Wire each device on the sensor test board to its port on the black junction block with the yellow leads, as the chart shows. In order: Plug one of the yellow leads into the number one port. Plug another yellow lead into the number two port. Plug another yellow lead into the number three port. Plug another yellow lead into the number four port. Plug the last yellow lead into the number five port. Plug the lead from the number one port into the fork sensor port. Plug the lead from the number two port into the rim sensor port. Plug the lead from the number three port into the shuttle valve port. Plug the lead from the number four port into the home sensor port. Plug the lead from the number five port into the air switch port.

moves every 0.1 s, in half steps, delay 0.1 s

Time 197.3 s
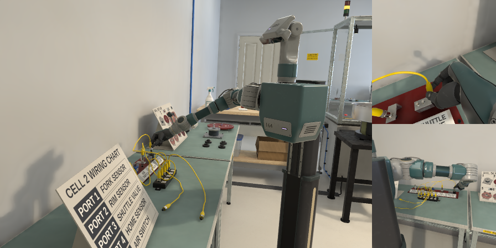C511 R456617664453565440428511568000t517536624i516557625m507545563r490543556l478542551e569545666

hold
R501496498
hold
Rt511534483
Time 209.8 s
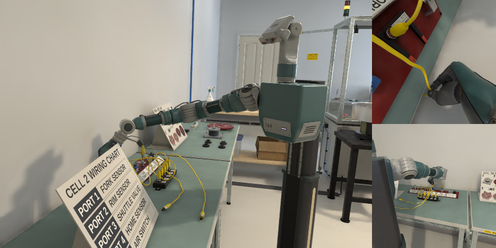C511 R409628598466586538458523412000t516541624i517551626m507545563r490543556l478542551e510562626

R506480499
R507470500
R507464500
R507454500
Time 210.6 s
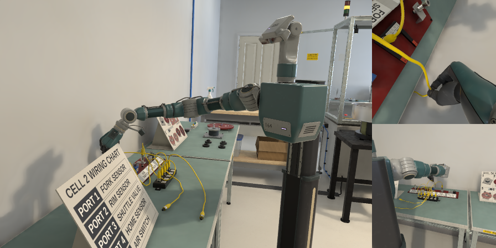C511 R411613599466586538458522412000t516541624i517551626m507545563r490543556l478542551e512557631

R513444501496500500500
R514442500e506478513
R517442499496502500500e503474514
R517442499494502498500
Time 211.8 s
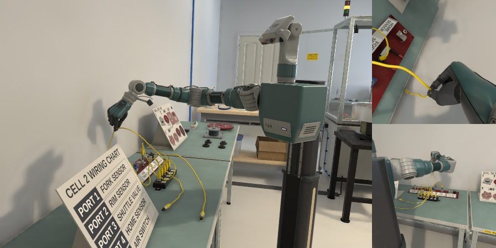C511 R421579599470591529454513412000t516541624i517551626m507545563r490543556l478542551e518544642

R530450505492508497500
R531454503492508497500
R530458505492508497500
R524468503495506497500
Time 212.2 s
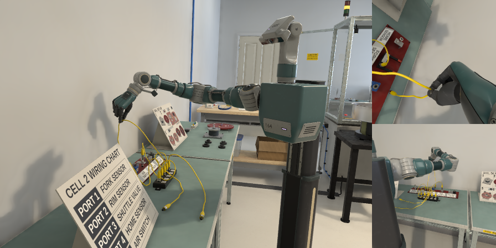C511 R427569600473593525450509414000t516541624i517551626m507545563r490543556l478542551e521540645

R518476502497504498500
hold
hold
hold
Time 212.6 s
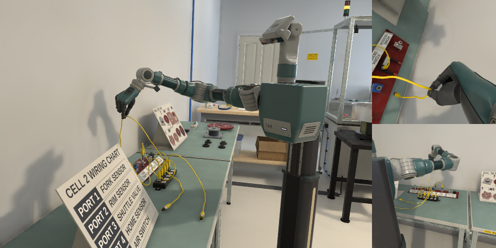C511 R430566601474594524448507415000t516541624i517551626m507545563r490543556l478542551e523539647

hold
hold
hold
hold
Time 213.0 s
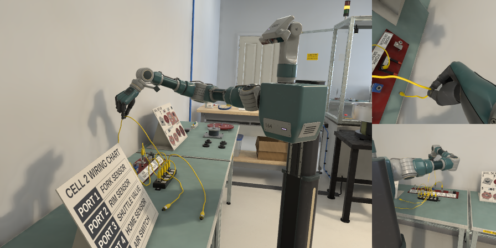C511 R430566601474594524448507415000t516541624i517551626m507545563r490543556l478542551e523539647

hold
hold
hold
hold
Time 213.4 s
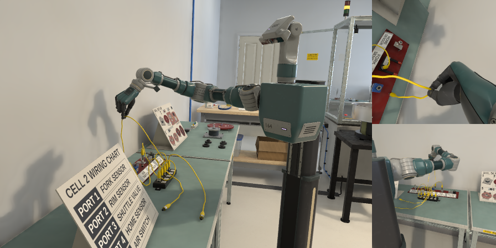C511 R430566601474594524448507415000t516541624i517551626m507545563r490543556l478542551e523539647

hold
hold
hold
hold
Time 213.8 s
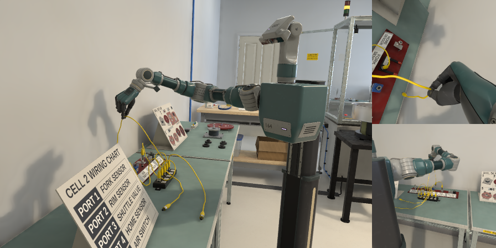C511 R430566601474594524448507415000t516541624i517551626m507545563r490543556l478542551e523539647

hold
hold
hold
hold
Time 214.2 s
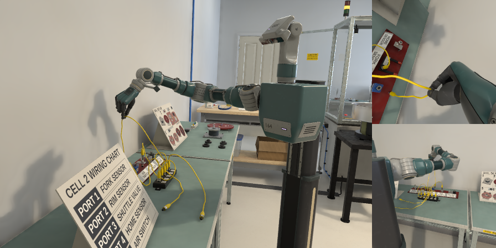C511 R430566601474594524448507415000t516541624i517551626m507545563r490543556l478542551e523539647

hold
hold
hold
hold
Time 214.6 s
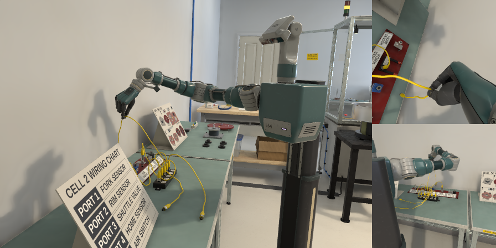C511 R430566601474594524448507415000t516541624i517551626m507545563r490543556l478542551e523539647

hold
hold
hold
hold
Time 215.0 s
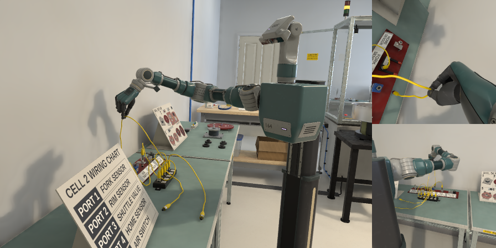C511 R430566601474594524448507415000t516541624i517551626m507545563r490543556l478542551e523539647

hold
hold
hold
hold
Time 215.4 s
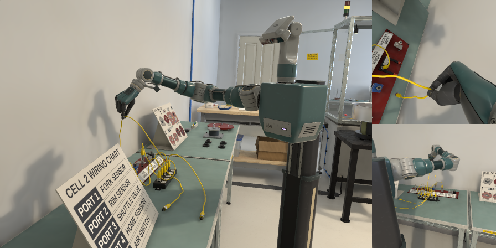C511 R430566601474594524448507415000t516541624i517551626m507545563r490543556l478542551e523539647

hold
hold
hold
hold
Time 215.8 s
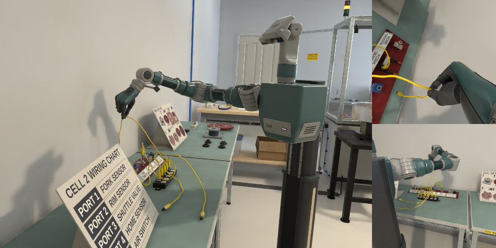C511 R430566601474594524448507415000t516541624i517551626m507545563r490543556l478542551e523539647

hold
hold
hold
hold
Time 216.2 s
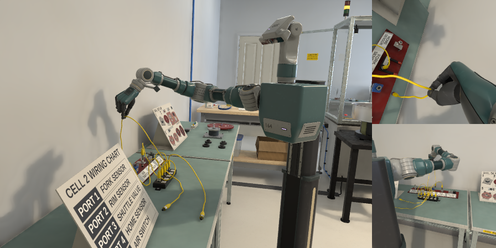C511 R430566601474594524448507415000t516541624i517551626m507545563r490543556l478542551e523539647

hold
hold
hold
hold
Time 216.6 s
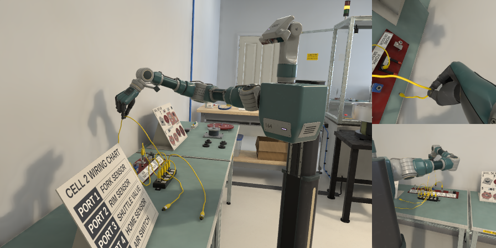C511 R430566601474594524448507415000t516541624i517551626m507545563r490543556l478542551e523539647

hold
hold
hold
hold
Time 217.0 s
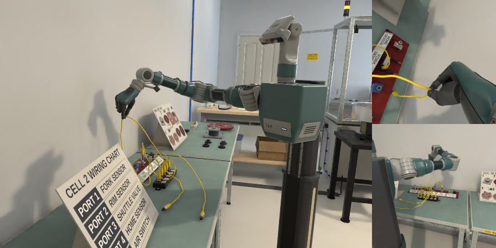C511 R430566601474594524448507415000t516541624i517551626m507545563r490543556l478542551e523539647

hold
hold
hold
hold
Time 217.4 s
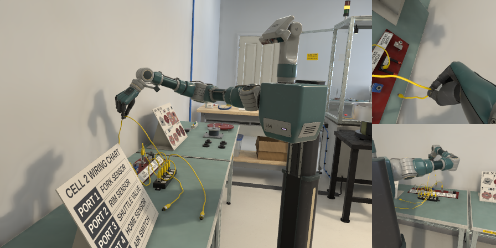C511 R430566601474594524448507415000t516541624i517551626m507545563r490543556l478542551e523539647

hold
hold
hold
hold
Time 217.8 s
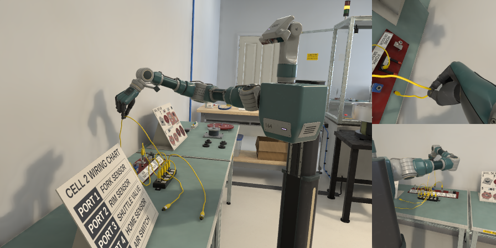C511 R430566601474594524448507415000t516541624i517551626m507545563r490543556l478542551e523539647

hold
hold
hold
hold
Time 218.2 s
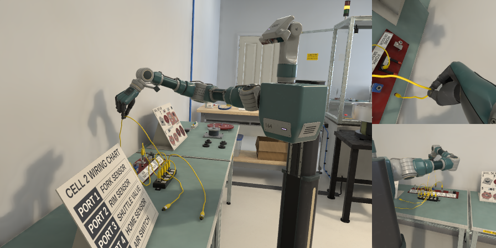C511 R430566601474594524448507415000t516541624i517551625m507545563r490543556l478542551e523539647

hold
hold
hold
hold
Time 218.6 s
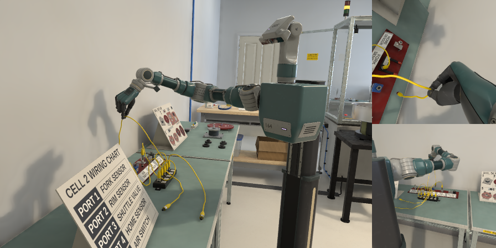C511 R430566601474594524448507415000t516541624i517551625m507545563r490543556l478542551e523539647

hold
hold
hold
hold
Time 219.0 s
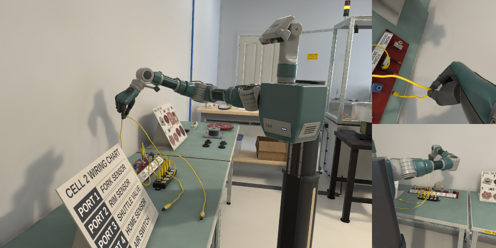C511 R430566601474594524448507415000t516541624i517551625m507545563r490543556l478542551e523539647

hold
hold
hold
hold
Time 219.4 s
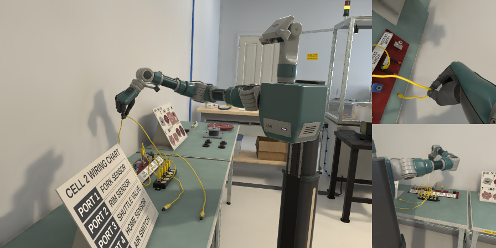C511 R430566601474594524448507415000t516541624i517551625m507545563r490543556l478542551e523539647

hold
hold
hold
hold
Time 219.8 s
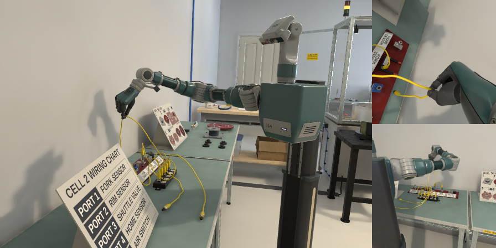C511 R430566601474594524448507415000t516541624i517551625m507545563r490543556l478542551e523539647

hold
hold
hold
hold
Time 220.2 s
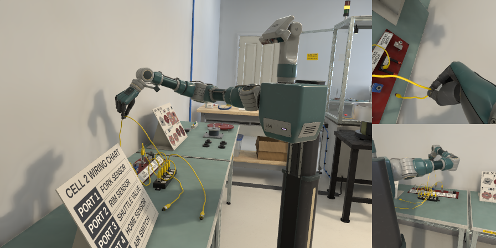C511 R430566601474594524448507415000t516541624i517551625m507545563r490543556l478542551e523539647

hold
hold
hold
hold
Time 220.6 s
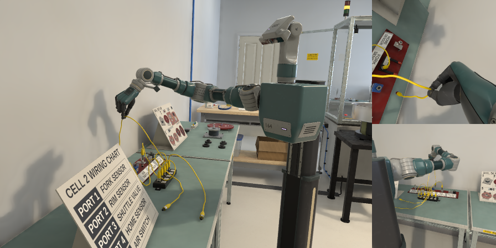C511 R430566601474594524448507415000t516541624i517551625m507545563r490543556l478542551e523539647

hold
hold
hold
hold
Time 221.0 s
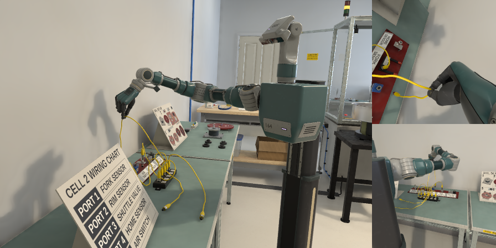C511 R430566601474594524448507415000t516541624i517551625m507545563r490543556l478542551e523539647

hold
hold
hold
hold
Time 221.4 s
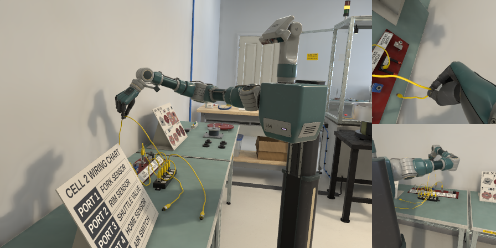C511 R430566601474594524448507415000t516541624i517551625m507545563r490543556l478542551e523539647

hold
hold
hold
hold
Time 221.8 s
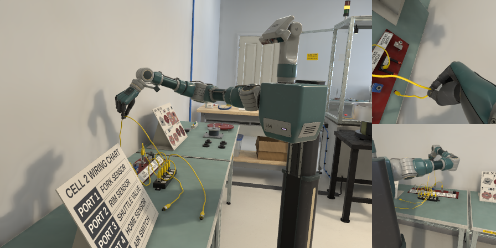C511 R430566601474594524448507415000t516541624i517551625m507545563r490543556l478542551e523539647

hold
Ri509462476
hold
hold
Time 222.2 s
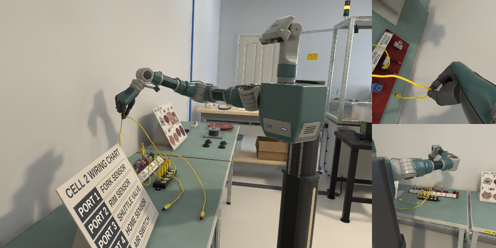C511 R430566601474594524448507415000t516541624i517551625m507545563r490543556l478542551e523539647

hold
hold
hold
hold
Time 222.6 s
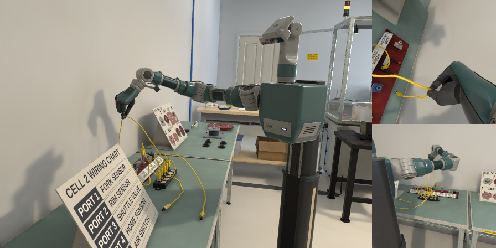C511 R430566601474594524448507415000t516541624i517551626m507545563r490543556l478542551e523539647

hold
hold
hold
hold
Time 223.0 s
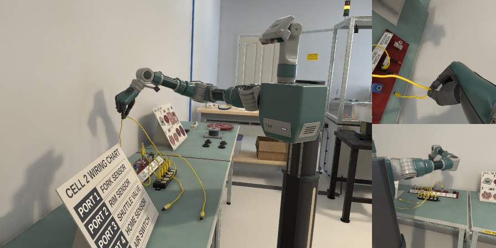C511 R430566601474594524448507415000t516541624i517551626m507545563r490543556l478542551e523539647

hold
hold
hold
hold
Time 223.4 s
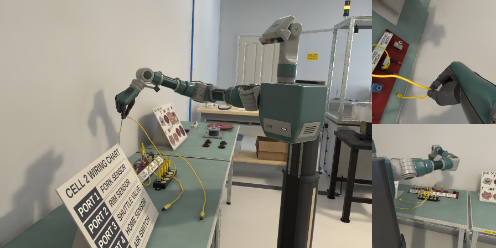C511 R430566601474594524448507415000t516541624i517551626m507545563r490543556l478542551e523539647

hold
hold
hold
hold
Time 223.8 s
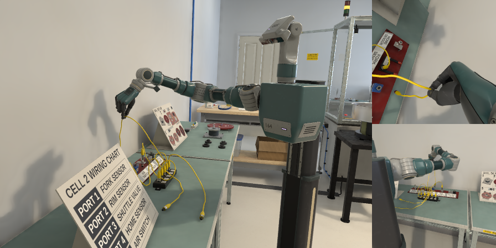C511 R430566601474594524448507415000t516541624i517551626m507545563r490543556l478542551e523539647

hold
hold
hold
hold
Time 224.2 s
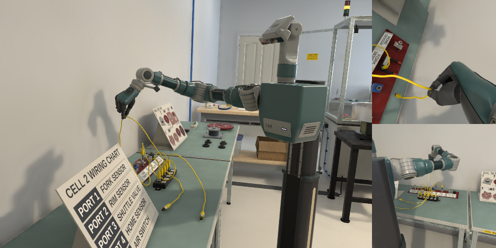C511 R430566601474594524448507415000t516541624i517551626m507545563r490543556l478542551e523539647

hold
hold
hold
hold
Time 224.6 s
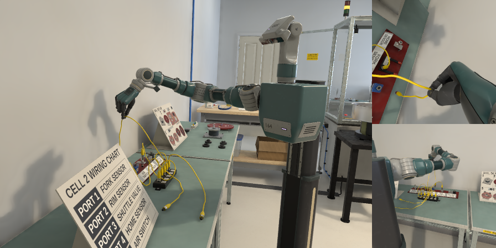C511 R430566601474594524448507415000t516541624i517551626m507545563r490543556l478542551e523539647

hold
hold
hold
hold
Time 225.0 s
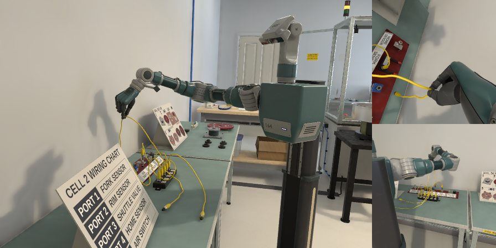C511 R430566601474594524448507415000t516541624i517551626m507545563r490543556l478542551e523539647

hold
hold
hold
hold
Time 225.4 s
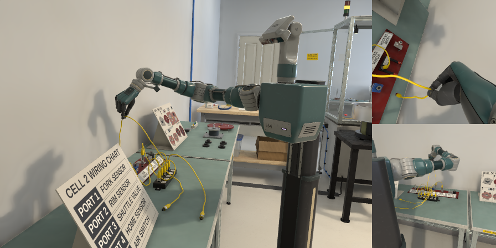C511 R430566601474594524448507415000t516541624i517551626m507545563r490543556l478542551e523539647

hold
hold
R512492508497502501500
R521486516494506501500
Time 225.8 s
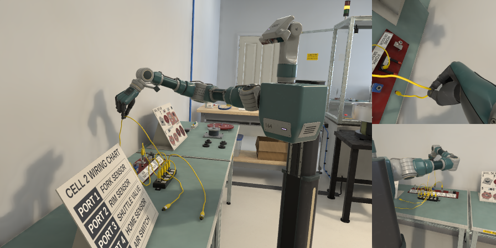C511 R430566601474594524448507415000t516541624i517551626m507545563r490543556l478542551e523539647

R533482530493510500500
R540480542493514500500
R544480550493518500500
R545484552491520499500
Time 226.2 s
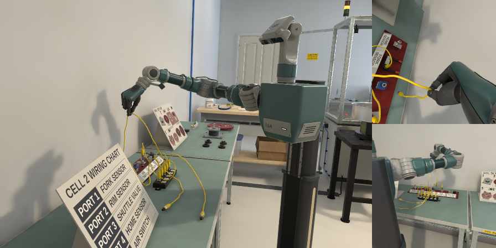C511 R436562608476595521441503420000t516541624i517551626m507545563r490543556l478542551e531533653

R543490556492522497500
R542494557495522497500
R543498556497524498500
R546498555497526498500
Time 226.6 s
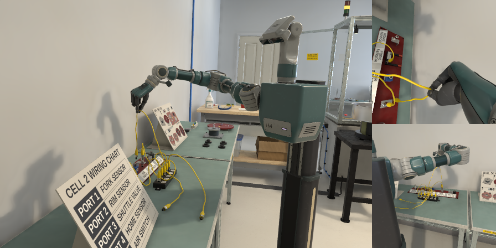C511 R445561620480596520429500430000t516541624i517551626m507545563r490543556l478542551e545523659

R549500553497528498500
R552502549498532499500
R555506544501534498500
R558506539501536498500e562468504
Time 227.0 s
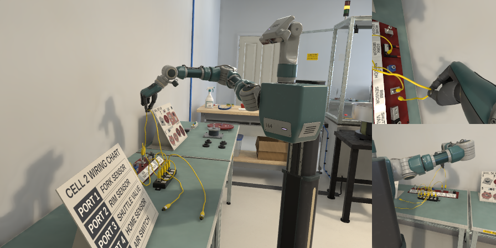C511 R455561632486597522415500447000t515541624i517551626m507545563r490543556l478542551e558515661

R560508536500540500500e559470500
R562510533500540500500
R562514530501540498500
R561516527501542498500
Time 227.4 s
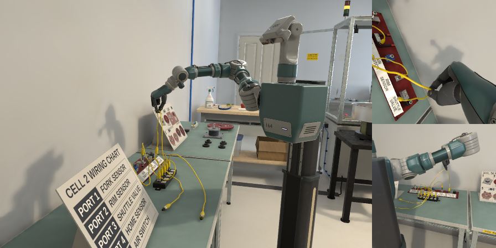C511 R468564640493597525404500473000t515541624i517551625m507545563r490543556l478542551e571508661

R562518523500544500500
R563520521500542500500
R564522519499542497500
R564524519499544497500
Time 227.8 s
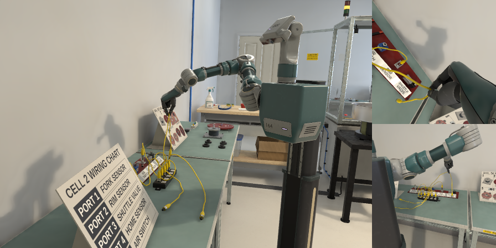C511 R481568645501597526400500504000t515541624i517551625m507545563r490543556l478542551e581501659

R563528516500544500500e524496496
R558532513500544500500
R547542504501542498500
R535552494501540498500
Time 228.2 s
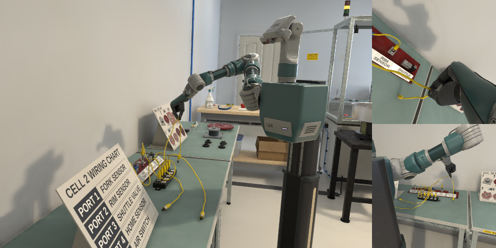C511 R494574649509597524406500535000t515541624i517551625m507545563r490543556l478542551e587499658

R510558480501530498500
R488560471501518498500
R474560467501512498500
R471558467500508500500
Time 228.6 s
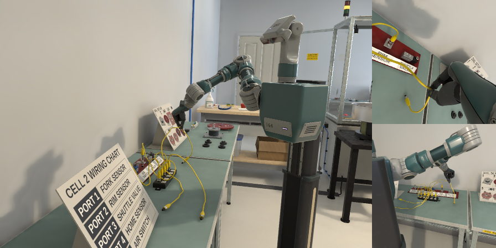C511 R496586645514597522415500552000t515541624i517551626m507545563r490543556l478542551e578502659

R470554465500506500500
R469552463500506500500
R467552462500506500500
R466552464500504500500
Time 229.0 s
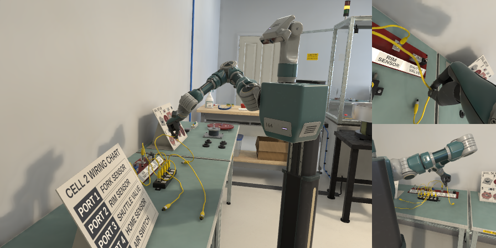C511 R489598638515597521417500556000t514541624i517551626m507545563r490543556l478542551e562510661

R469550466502504501500
R473544468502504501500
R481534474
R487522483500502500500
